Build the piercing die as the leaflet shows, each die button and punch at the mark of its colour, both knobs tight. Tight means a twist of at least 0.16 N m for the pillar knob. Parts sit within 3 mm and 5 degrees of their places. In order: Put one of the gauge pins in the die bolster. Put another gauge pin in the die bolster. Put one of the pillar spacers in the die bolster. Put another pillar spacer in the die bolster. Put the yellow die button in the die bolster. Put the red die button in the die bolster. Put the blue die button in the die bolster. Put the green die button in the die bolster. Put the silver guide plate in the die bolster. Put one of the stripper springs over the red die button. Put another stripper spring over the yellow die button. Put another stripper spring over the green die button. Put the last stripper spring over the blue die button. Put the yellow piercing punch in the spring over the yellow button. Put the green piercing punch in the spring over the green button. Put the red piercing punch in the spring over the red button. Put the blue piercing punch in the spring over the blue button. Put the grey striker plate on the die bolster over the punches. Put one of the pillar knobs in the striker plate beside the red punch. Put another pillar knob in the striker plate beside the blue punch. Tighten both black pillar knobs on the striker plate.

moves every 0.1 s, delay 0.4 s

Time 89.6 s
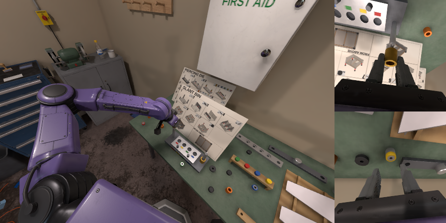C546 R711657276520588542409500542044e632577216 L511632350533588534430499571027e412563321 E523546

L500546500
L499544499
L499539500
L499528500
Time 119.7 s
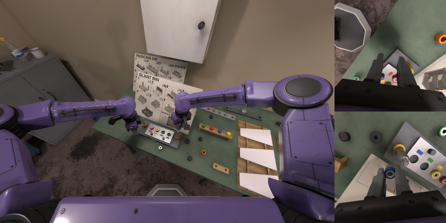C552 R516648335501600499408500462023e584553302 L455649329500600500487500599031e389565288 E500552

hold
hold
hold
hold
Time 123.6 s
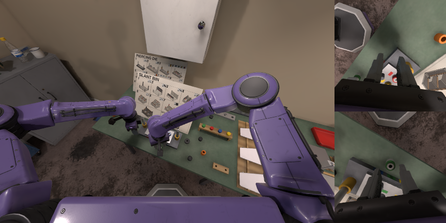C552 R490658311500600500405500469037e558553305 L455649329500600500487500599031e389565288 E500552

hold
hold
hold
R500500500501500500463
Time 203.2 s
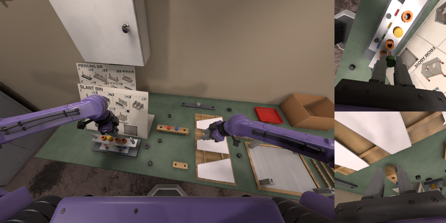C552 R552648322458588522453500412030e632572256 L432635317501600501479499598020e372562261 E500552

L500501499
L500502498
L500504498
L500506499
L500510500
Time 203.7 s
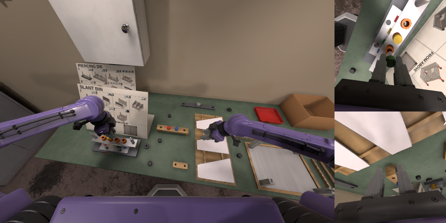C552 R552649322458588522453500412030e632572256 L429635316500600500479500598020e371564259 E500552

L500514500
L500518500
L500520500
L500520499
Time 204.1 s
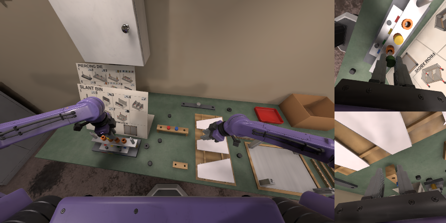C552 R551649322458588522453500412030e632572256 L429637315500600500479500598020e371564259 E500552

L499518499
L500514499
L500509500
hold
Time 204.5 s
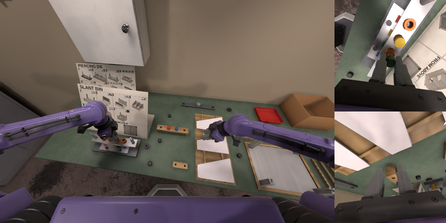C552 R551649322458588522453500412030e632572256 L429643315500600500479500598020e371564260 E500552

hold
hold
L499501499500500500515
L499501499500500500509
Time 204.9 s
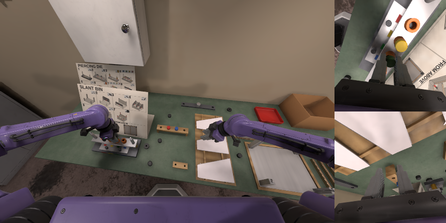C552 R551649322458588522453500412030e632572256 L429647315500600501479499598020e371565262 E500552

hold
L500500500
L501498500
L501493500
L502486501
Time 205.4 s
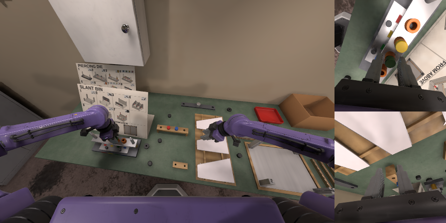C552 R551649322458588522453500412030e632572256 L429648315500600501479499598029e371566261 E500552

L503477503
L511475508500500500505
L524479515e514483525
L538488521e525479542
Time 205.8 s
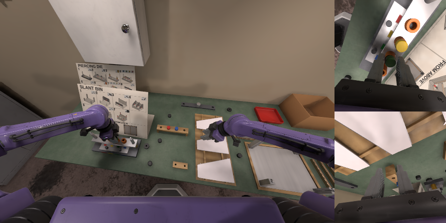C552 R551649322458588522453500412030e632572256 L429647315500600501479499598029e371565261 E500552

L551495523e534478551
L558498521500500500507e541480553
L563499517e546483551
L564500512e547487546
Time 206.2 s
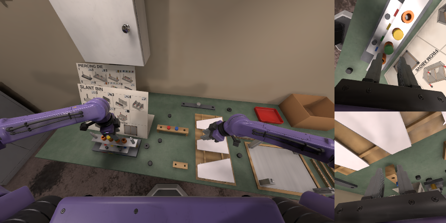C552 R552648322458588522453500412030e632572256 L434639319500600501479499598034e373562264 E500552

L565502509e550491542
L565505508e551496538
L564510509
L563515511
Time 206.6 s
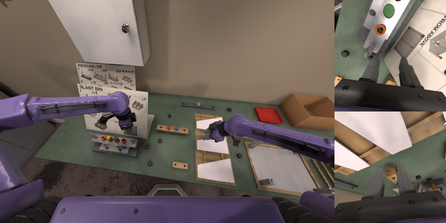C552 R551649322458588522453500412030e632572256 L453638325499600500479500598041e386554281 E500552

L561518514
L559519518e555517525
L555519522e553523521
L546517522
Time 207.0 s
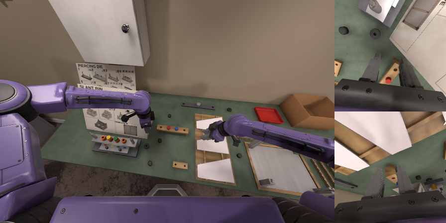C552 R551649322458588522453500412030e632571256 L475640329499600500479500598041e404552296 E500552

L534513519
L521508513
L510504507
hold
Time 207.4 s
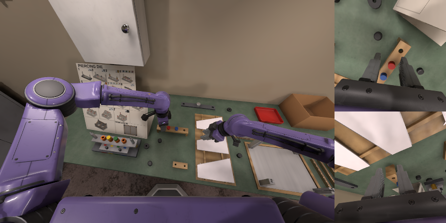C552 R551649322458588522453500412030e632572256 L495647335499600500479500598041e423557305 E500552

L500501501500500499500
hold
hold
L499505500
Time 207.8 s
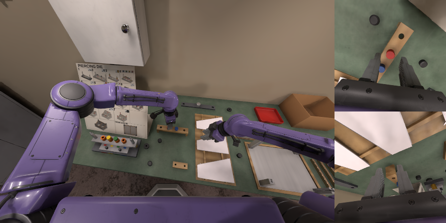C552 R551649322458588522453500412030e632572256 L502649339499600500479500598041e433561307 E500552

L499510500
L499518500
L500522500
L500520500
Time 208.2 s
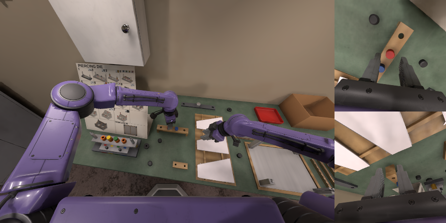C552 R551649322458588522453500412030e632572256 L503650339500600500479500598041e433561307 E500552

L501514500
L500508500
L500503500
hold
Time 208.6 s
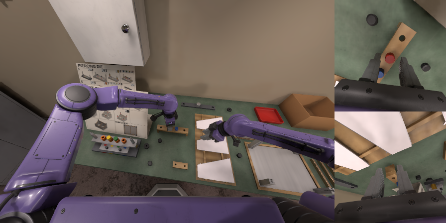C552 R551649322458588522453500412030e632572256 L502656339500600500479500598041e434564308 E500552

hold
L500500500500500500460
hold
hold
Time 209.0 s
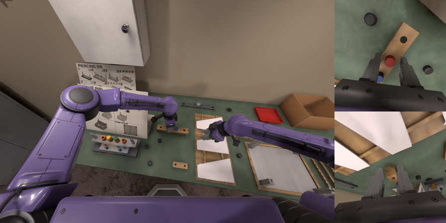C552 R551649322458588522453500412030e632572256 L502658339500600500479500598041e435566308 E500552

hold
L500498500
L500494500e497501500
L500486500
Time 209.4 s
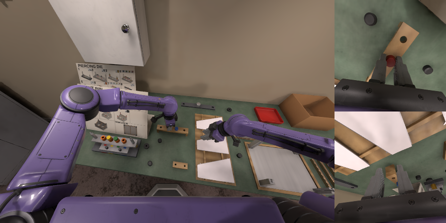C552 R551649322458588522453500412030e632572256 L502658339500600500479500598020e435566308 E500552

L500477500
L499467500
L498461500
L496456498e489476494
L493451498e486475492
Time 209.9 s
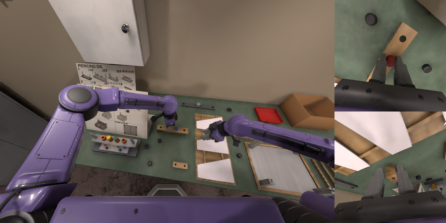C552 R551649322458588522453500412030e632572256 L502656339500600500479500598020e434566308 E500552

L491447497e484473490
L488445497e484471488
L489451496e486475489
L491463497
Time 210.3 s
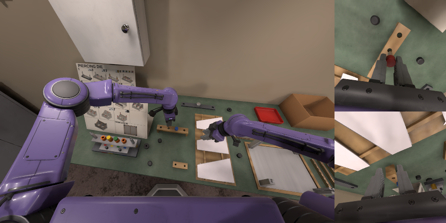C552 R551649322458588522453500412030e632572256 L502643339500600500479500598020e431558306 E500552

L494477497
L497489499
hold
hold
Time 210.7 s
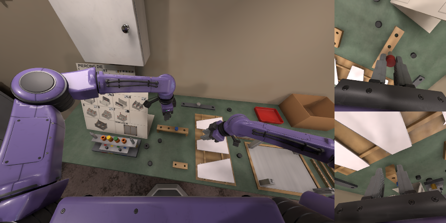C552 R551649322458588522453500412030e632572256 L498625338500600500479500598020e426549303 E500552

hold
B500500501
B500500508
B500500522
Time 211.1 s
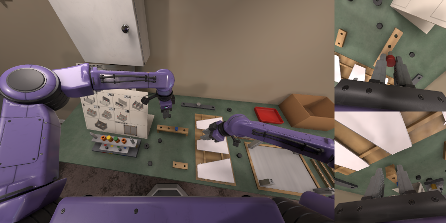C552 R551649322458588522453500412030e632572256 L497621337500600500479500598020e424546301 E500552

L499499500 B500500540
R498500501 L497499500 B500500554
B500500564
R498500500 L497500500 B500500570
B500500572
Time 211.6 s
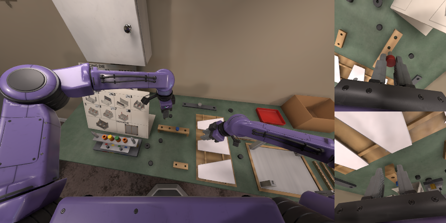C552 R551649322458588522453500412030e631572256 L497621337500600500479500598020e424546302 E500552

B500500570
B500500564
B500500554
B501500541
